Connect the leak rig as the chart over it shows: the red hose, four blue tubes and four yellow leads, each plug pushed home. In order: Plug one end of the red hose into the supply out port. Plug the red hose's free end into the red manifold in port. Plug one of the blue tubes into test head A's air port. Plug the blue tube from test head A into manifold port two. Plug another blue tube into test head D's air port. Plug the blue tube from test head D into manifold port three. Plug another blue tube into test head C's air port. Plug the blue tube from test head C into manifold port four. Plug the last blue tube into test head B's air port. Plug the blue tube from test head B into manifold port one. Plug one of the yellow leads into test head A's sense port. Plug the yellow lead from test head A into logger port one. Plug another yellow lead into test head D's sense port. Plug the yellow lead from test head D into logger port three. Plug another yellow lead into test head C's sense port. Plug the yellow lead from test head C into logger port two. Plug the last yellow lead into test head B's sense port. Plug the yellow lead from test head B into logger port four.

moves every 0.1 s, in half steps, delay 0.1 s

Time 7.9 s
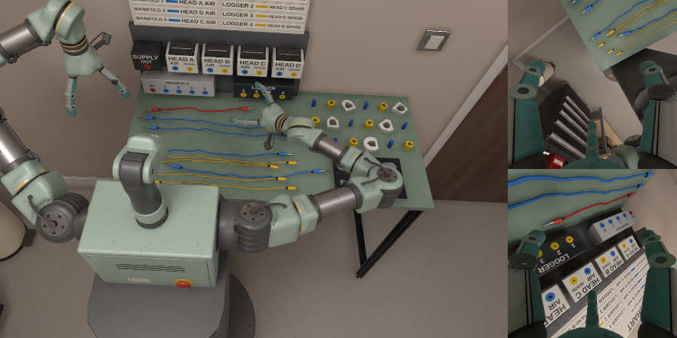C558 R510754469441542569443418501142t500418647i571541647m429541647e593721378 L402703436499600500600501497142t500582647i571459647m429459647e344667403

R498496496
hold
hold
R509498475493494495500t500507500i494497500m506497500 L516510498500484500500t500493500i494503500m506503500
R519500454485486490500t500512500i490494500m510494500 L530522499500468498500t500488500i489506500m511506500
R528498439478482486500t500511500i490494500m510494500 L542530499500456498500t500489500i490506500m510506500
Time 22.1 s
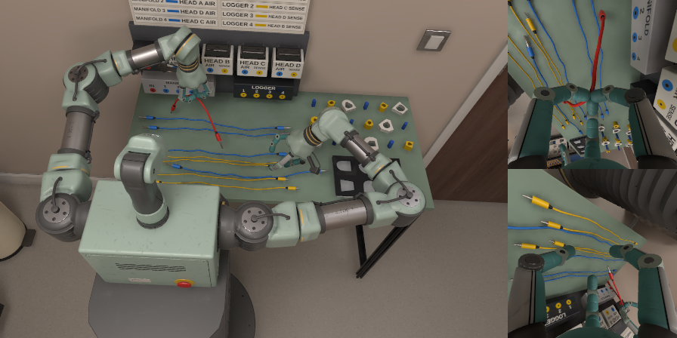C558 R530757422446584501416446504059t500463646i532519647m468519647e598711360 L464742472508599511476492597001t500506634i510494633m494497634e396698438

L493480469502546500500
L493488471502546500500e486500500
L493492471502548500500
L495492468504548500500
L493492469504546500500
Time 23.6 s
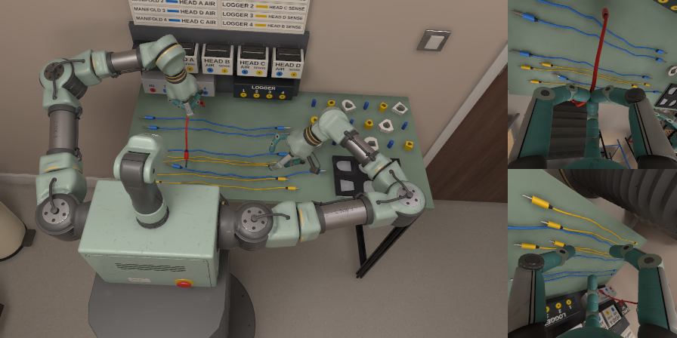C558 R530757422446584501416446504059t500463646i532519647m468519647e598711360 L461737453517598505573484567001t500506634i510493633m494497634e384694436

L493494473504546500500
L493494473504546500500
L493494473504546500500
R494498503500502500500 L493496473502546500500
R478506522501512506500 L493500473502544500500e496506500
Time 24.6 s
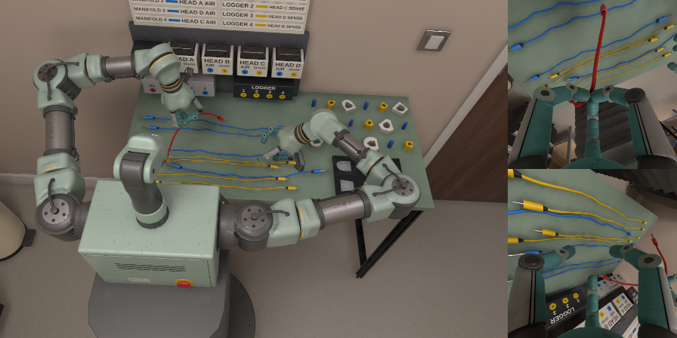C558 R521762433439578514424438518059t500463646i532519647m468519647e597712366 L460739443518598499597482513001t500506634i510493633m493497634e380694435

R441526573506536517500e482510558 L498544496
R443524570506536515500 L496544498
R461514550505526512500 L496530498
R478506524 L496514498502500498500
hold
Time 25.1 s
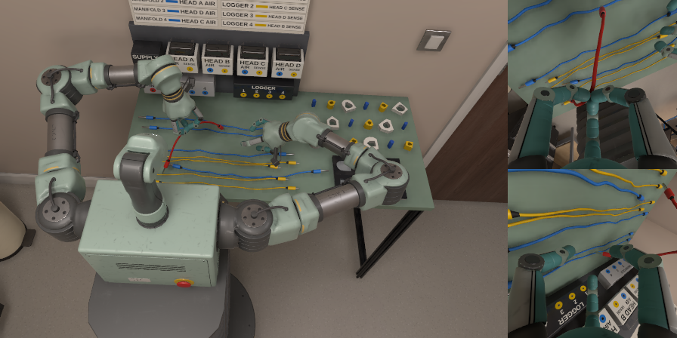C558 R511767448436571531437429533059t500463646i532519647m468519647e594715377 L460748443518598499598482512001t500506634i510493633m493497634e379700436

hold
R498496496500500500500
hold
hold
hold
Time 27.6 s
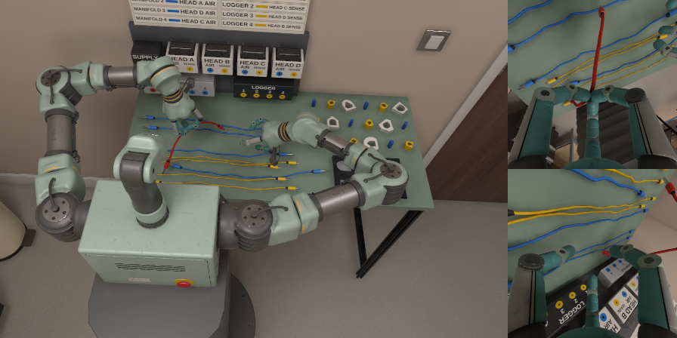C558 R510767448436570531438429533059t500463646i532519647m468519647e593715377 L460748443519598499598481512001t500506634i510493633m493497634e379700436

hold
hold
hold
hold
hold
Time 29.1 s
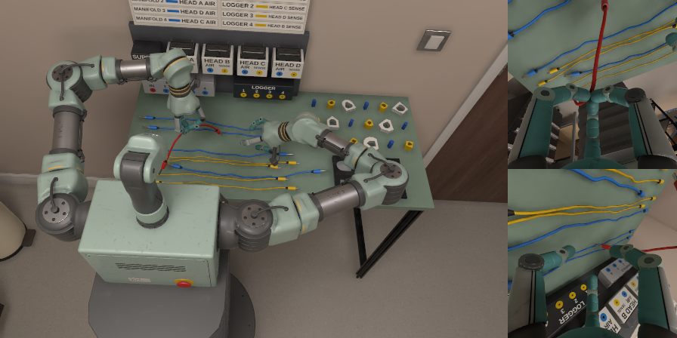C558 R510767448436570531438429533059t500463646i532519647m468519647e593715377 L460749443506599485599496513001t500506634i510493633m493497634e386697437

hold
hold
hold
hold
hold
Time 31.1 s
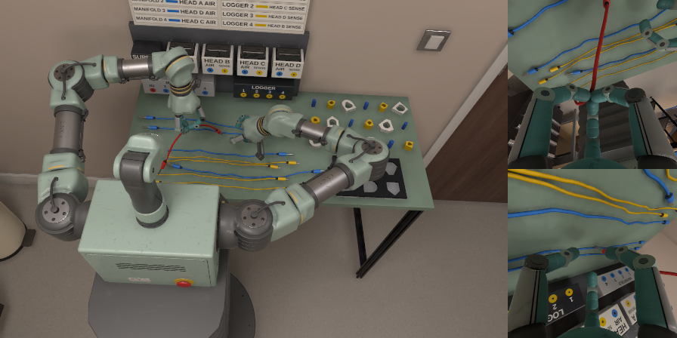C558 R498773457451580535419443516044t500470646i526515647m474515647e585714394 L460749443505599484599497513001t500506634i510493633m493497634e388696437

R437522533517488472500t500502500i497498499m503498499
R439520531514490476500t500506498i492496497m508496497
R439516527510494483500t500499501i504502502m496502502
R440512523507496489500t500498501
R443510514
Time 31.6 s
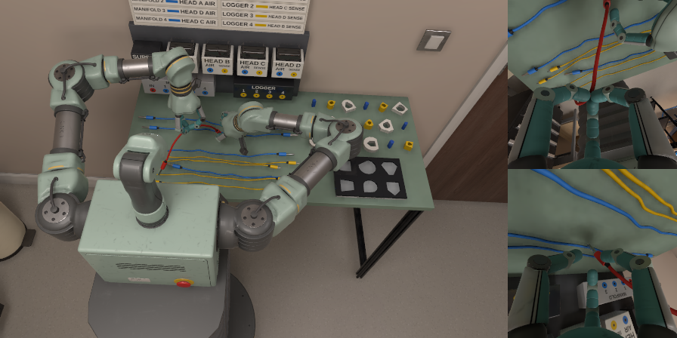C558 R486778465463584541409458504034t500473646i521512645m479512645e571715411 L460749443505599484599497513001t500506634i510493633m493497634e388696437

R458506506
hold
R492498499
Rt500504500i496498500m504498500
Ri495498500m505498500
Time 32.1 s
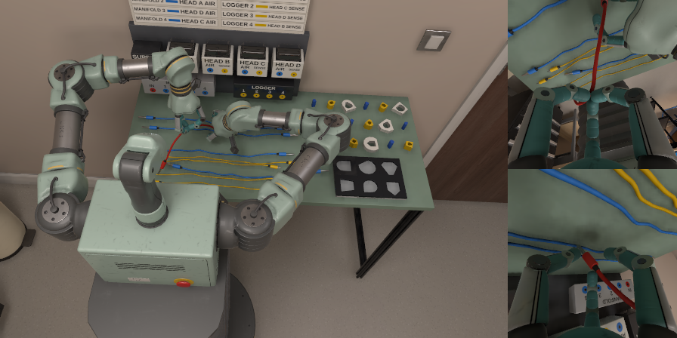C558 R479780467464584541409459503041t500472646i525514647m475514647e564716417 L460749443505599484599497513001t500506634i510493633m493497634e388696437

Rt500504500i495497500m505497500
Rt500504500i495497500m505497500
Rt500504500i495497500m505497500
Rt500504501i495497500m505497500
Rt500504501i495497500m505497500
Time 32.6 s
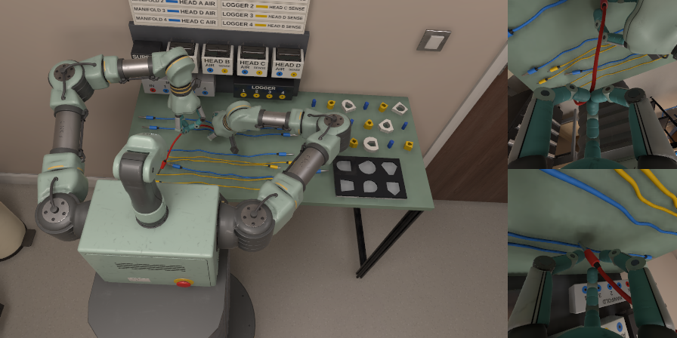C558 R479780467464584541409459503026t500478646i518510647m482510647e564716417 L460749443505599484599497513001t500506634i510493633m493497634e388696437

Rt500505500i495497500m505497500
Ri499499500m505497500
Rt500500499i500500499m505497499
Rm505497500
Rm505497500
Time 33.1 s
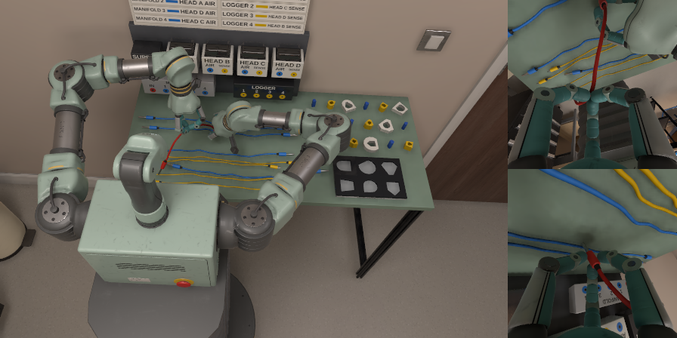C558 R479780467464584541409459503015t500482647i515509647m490506647e564716417 L460749443505599484599497513001t500506634i510493633m494497634e388696437

Rm505497500
Rt500502500i497498499m503498498
Rt500508497i490494495m509495494
Rt500511495i485492492m513493491
Rm512494492
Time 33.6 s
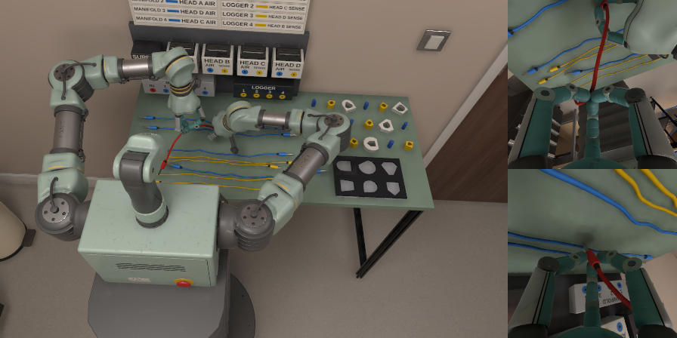C558 R479780467464584541409459503010t500483646i513508646m495503646e564716417 L460749443505599484599497513001t500506634i510493633m494497634e388696437

Ri488493493
Rt500506498i490494495m508496495
Rt500507497i489493494m510495494
Rt500498503i501500503m497503504
Rt500500502i500500502
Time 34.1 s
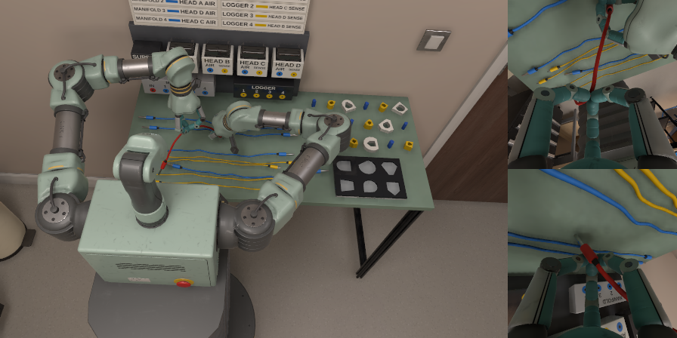C558 R479780467464584541409459503000t500488644i509505645m499499643e564716417 L460749443505599484599497513001t500506634i510493633m494497634e388696437

Rt500502501i498499501
Rt500505500i495497500
Rt500505500
Rt500505500i494497499m501500500
Ri497498499m499501500
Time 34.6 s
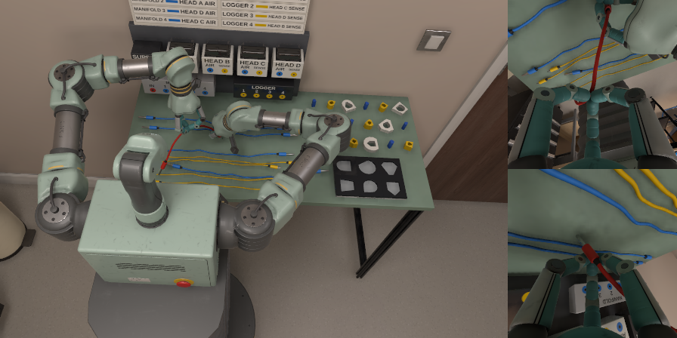C558 R479780467464584541409459503001t500490647i508505648m495503647e564716417 L460749443505599484599497513001t500506634i510493633m494497634e388696437

Rt500493499i507504498m490506499
Rt500484499i514508498m484509499
Rt500478499i521512499m478512499
Rt500479500i520511500m480511500
hold
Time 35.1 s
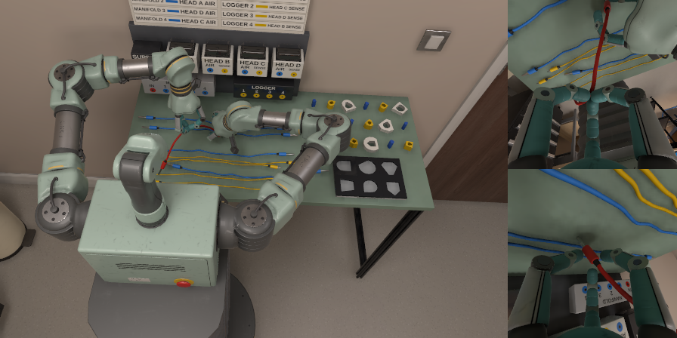C558 R479780467464584541409459503037t500472646i523513646m477513646e564716417 L460749443505599484599497513001t500506634i510493633m494497634e388696437

Ri507504500m493504500
hold
hold
hold
hold
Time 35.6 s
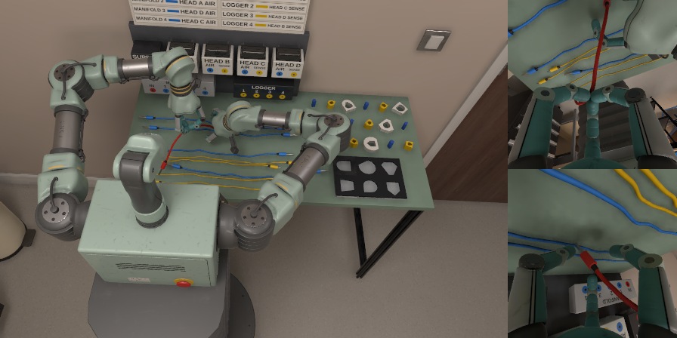C558 R479780467464584541409459503059t500463647i533518646m468519646e564716417 L460749443505599484599497513001t500506634i510493633m494497634e388696437

hold
hold
R515492494
R541484490
R563476485
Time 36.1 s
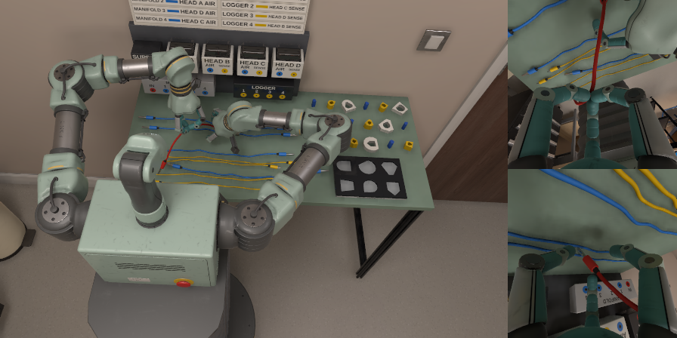C558 R480780466464584541409459503059t500463647i533519646m467519646e564716416 L460749443505599484599497513001t500506634i510493633m494497634e388696437

R571472482
R570472480
R571474482
R555480486
R531488491
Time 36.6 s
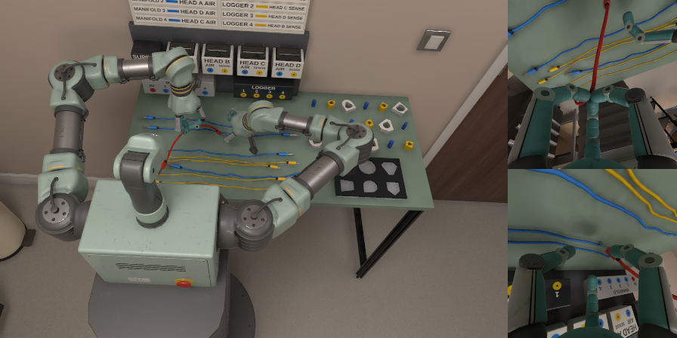C558 R495775463464584541409459503059t500463647i533519646m467519646e576713405 L460749443505599484599497513001t500506634i510493633m494497634e388696437

hold
hold
R498496498
Re496492504
hold
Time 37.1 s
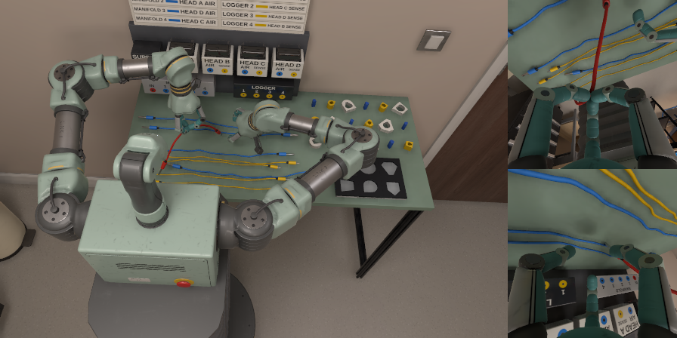C558 R499773462464584541409459503059t500463647i533519646m467519646e579712402 L460749443505599484599497513001t500506634i510493633m494497634e388696437

hold
hold
hold
hold
hold
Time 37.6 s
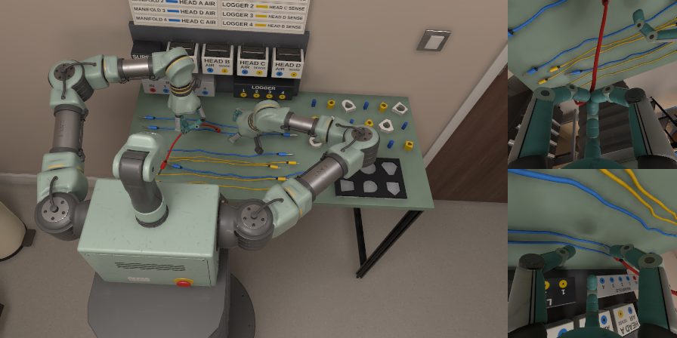C558 R499773462464584541409459503059t500463647i533519646m467519646e579711402 L460749443505599484599497513001t500506634i510493633m494497634e388696437

hold
hold
hold
hold
hold
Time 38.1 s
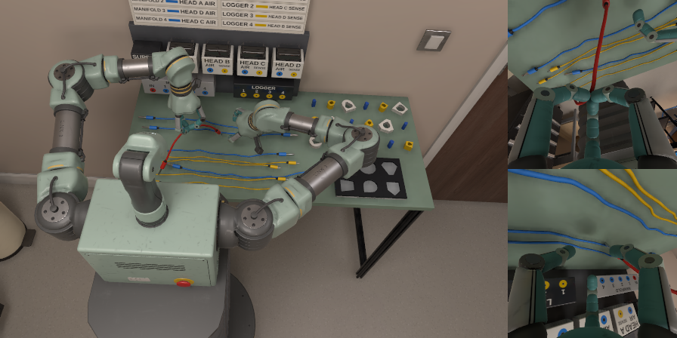C558 R499773462464584541409459503059t500463647i533519646m467519646e579711402 L460749443505599484599497513001t500506634i510493633m494497634e388696437

hold
hold
R492500499500502500500t500501500m501500500
R458512502502512496500t500505500i496498500m504498500
R426522504501520492500
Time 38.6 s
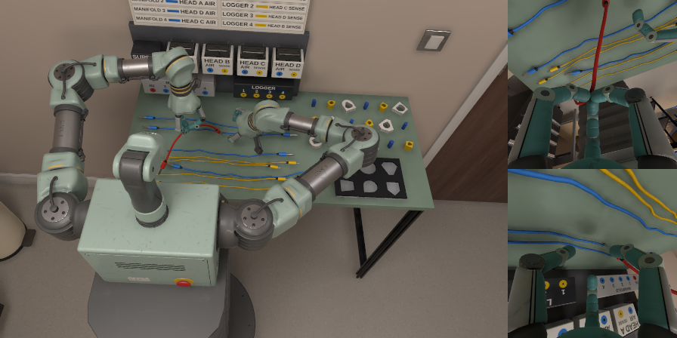C558 R498774463464584542409459504058t500463647i533519646m468519646e579711402 L460749443505599484599497513001t500506634i510493633m494497634e388696437

R428520504501518494500t500505500i496498500m504498500
Rt500503500i496498500m504498500
Rt500503499i497498499m503498499
Rt500508498i491495497m509494497
Rt500502500i498499500m502499500
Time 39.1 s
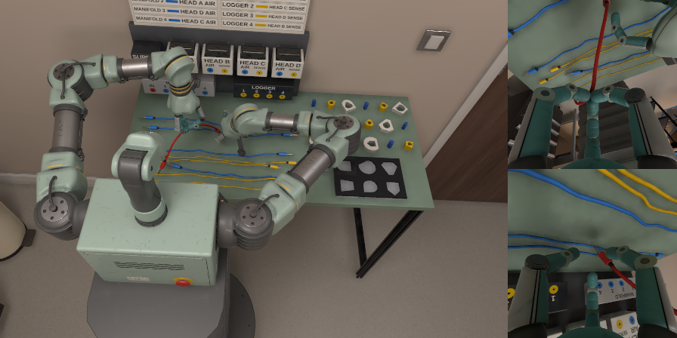C558 R489777464471584545408462513044t500470646i526515646m474515646e570712412 L460749443505599484599497513001t500506634i510493633m494497634e388696437

Rt500505499i494497499m506497499
Rt500496501i503502502m496502502
hold
hold
hold
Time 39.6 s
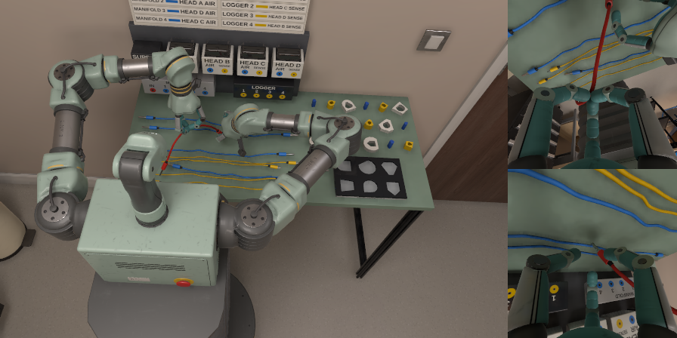C558 R489777464471584545408462512042t500471646i525514646m475514647e570712412 L460749443505599484599497513001t500506634i510493633m494497634e388696437

hold
hold
hold
hold
hold
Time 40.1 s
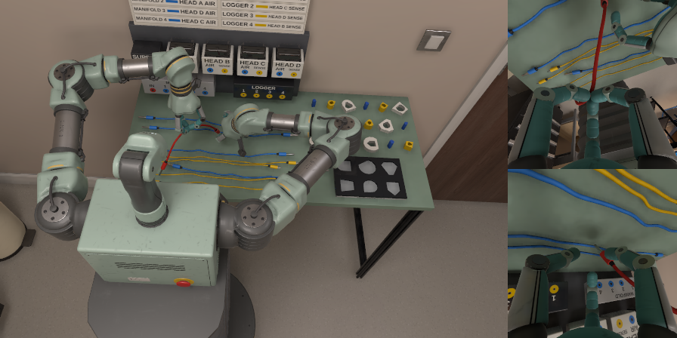C558 R489777464471584545408462512044t500470646i526515647m474515647e570712412 L460749443505599484599497513001t500506634i510493633m494497634e388696437

hold
hold
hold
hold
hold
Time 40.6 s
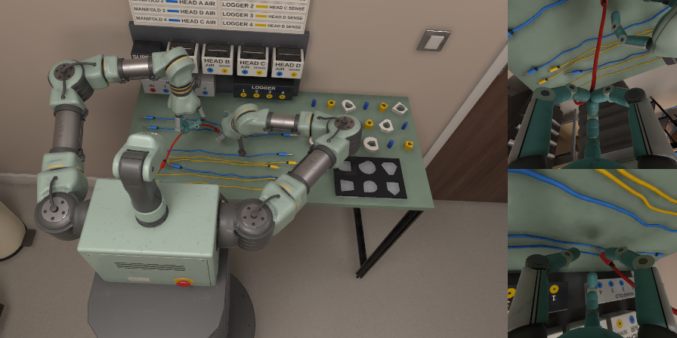C558 R489777464471584545408462512044t500470646i526515647m474515647e570712412 L460749443505599484599497513001t500506634i510493633m494497634e388696437

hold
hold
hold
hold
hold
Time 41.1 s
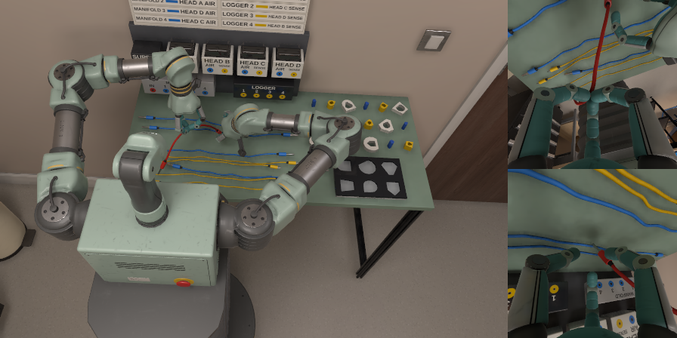C558 R489777464471584545408462512044t500470646i526515647m474515647e570712412 L460749443505599484599497513001t500506634i510493633m494497634e388696437

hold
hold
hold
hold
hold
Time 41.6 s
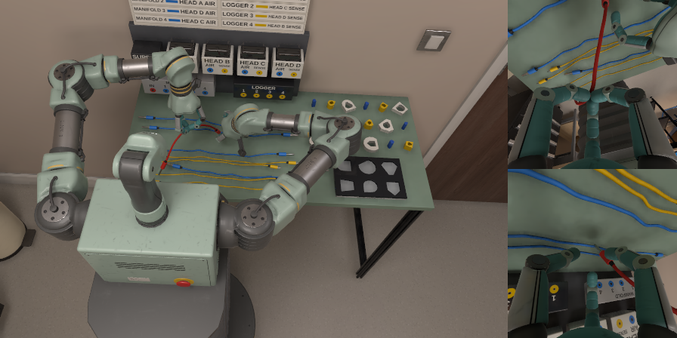C558 R489777464471584545408462512044t500470646i526515647m474515647e570712412 L460749443505599484599497513001t500506634i510493633m494497634e388696437

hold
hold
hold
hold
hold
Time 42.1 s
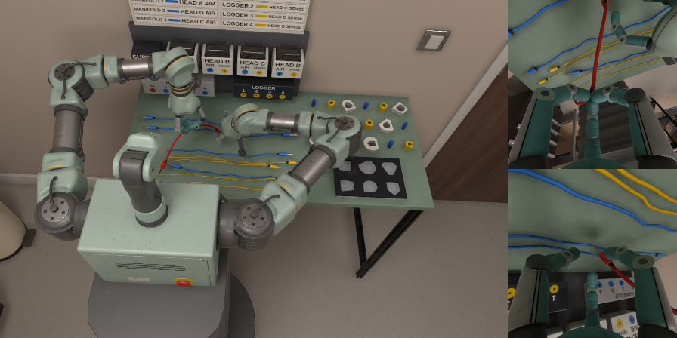C558 R489777464471584545408462512044t500470646i526515647m474515647e570712412 L460749443505599484599497513001t500506634i510493633m494497634e388696437

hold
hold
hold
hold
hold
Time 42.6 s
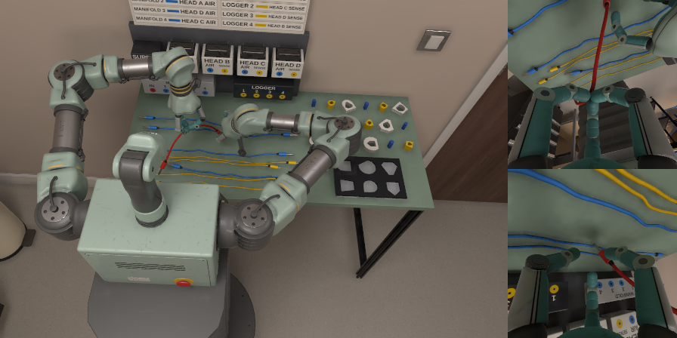C558 R489777464471584545408462512044t500470646i526515647m474515647e570712412 L460749443505599484599497513001t500506634i510493633m494497634e388696437

L498496498496500502500
L500496498493500507500
L500496498489500509500
L500498498489500509500
L500498498493500507500
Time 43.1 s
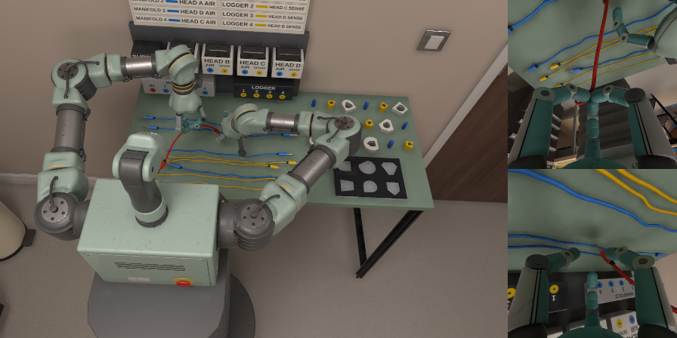C558 R489777464471584545408462512044t500470646i526515647m474515647e570712412 L460749443501598479599502513001t500506634i510493633m494497634e390695437

L498498498
hold
hold
hold
hold
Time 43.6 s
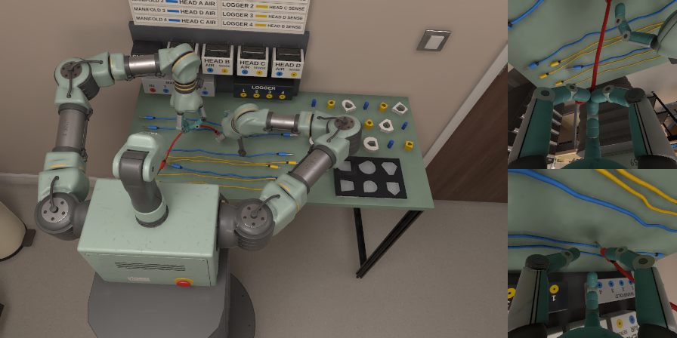C558 R489777464471584545408462512044t500470646i526515647m474515647e570712412 L460749443499597477599504513001t500506634i510493633m494497634e392694437

L498500496
hold
hold
hold
hold
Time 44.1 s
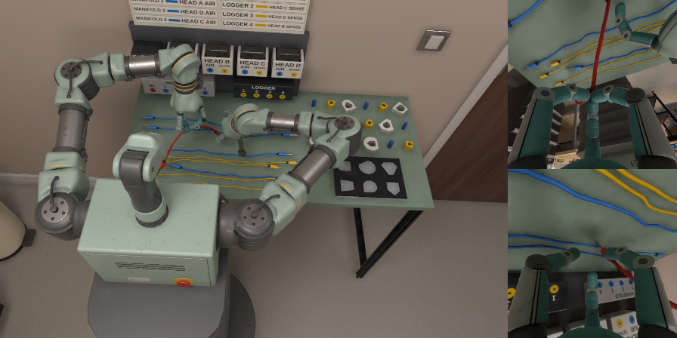C558 R489777464471584545408462512044t500470646i526515647m474515647e570712412 L460749443499597477599504513001t500506634i510493633m494497634e392695437

hold
hold
hold
hold
hold
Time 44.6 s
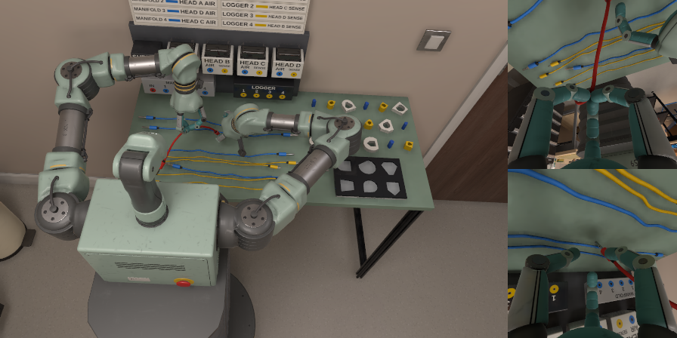C558 R489777464471584545408462512044t500470646i526515647m474515647e570712412 L460749443499597477599504513001t500506634i510493633m494497634e392695437

hold
hold
R484502500500500498500
R472506499
R462510500
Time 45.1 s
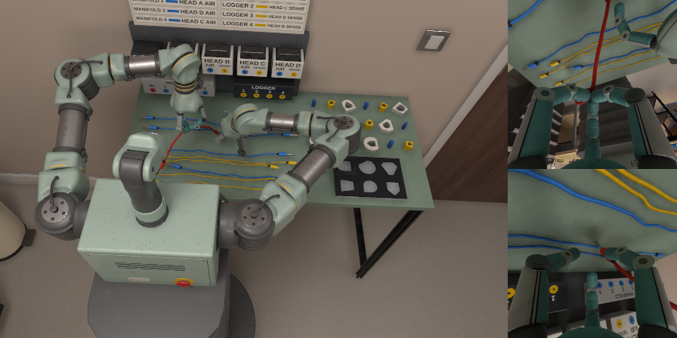C558 R488777464471584545408462512044t500470646i526515647m474515647e569713412 L460749442499597477599504513001t500506634i510493633m494497634e392695437

R460512500498500500500
R458512503
R462512502
R472508501
hold
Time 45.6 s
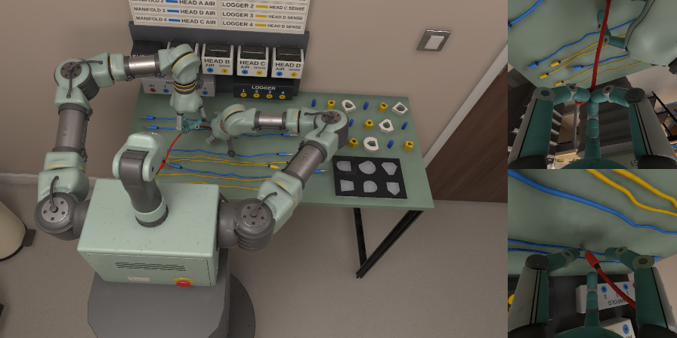C558 R480780464471585544408462513044t500470646i526515647m474515647e562714418 L460749443499597477599504513001t500506634i510493633m494497634e392695437

hold
Rt500504500i496498500m504498500
Ri496497500m505498500
Rt500504500i496497500m505498500
Rt500504500i496497500m505497500
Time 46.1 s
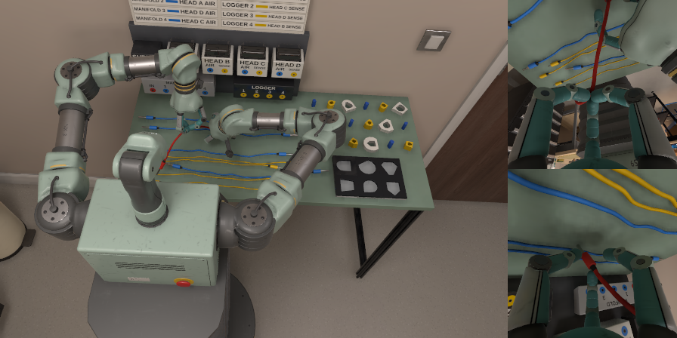C558 R479781465471585544408462513036t500474646i523513647m477513647e561715419 L460749442499597477599504513001t500506634i510493633m494497634e392695437

Rt500504500i496498500m505497500
Rt500504500i495498500m505497500
Rt500504500i495498500m505497500
Rt500504500i495497500m505497500
Rt500504500i495497500m505497500
